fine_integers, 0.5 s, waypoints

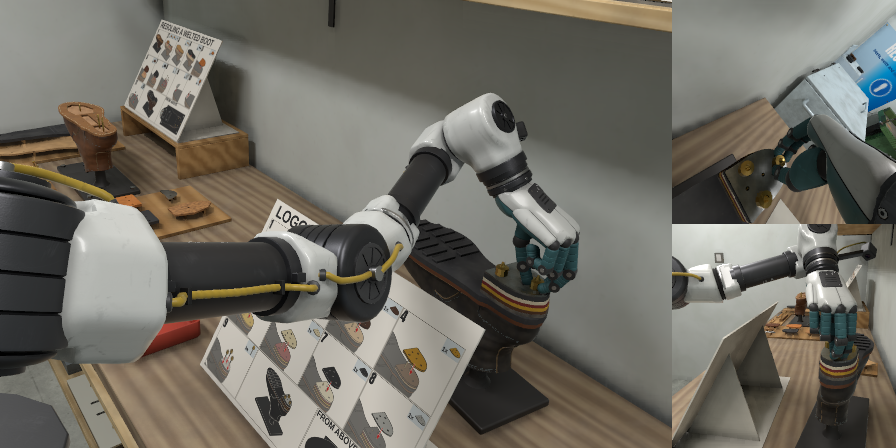R 463 -638 237, 0 0 -100, -49 -87 0, 10, tips 15 34 125, 24 60 126, 6 58 126, -10 41 66, -21 39 59. Base. Camera -267 -396 658, 90 4 -44, 7 -100 4
46340,-63847,23722,-30405,7895,56,1002,1513,3398,12477,2352,5980,12604,640,5819,12573,-988,4051,6584,-2104,3901,5935,0,0,0

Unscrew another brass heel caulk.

46344,-64000,23728,-31287,-2461,-10,0,1635,4698,12048,2252,5480,12404,553,5119,12250,-982,4049,6041,-2019,4007,5514,-1,-1,0
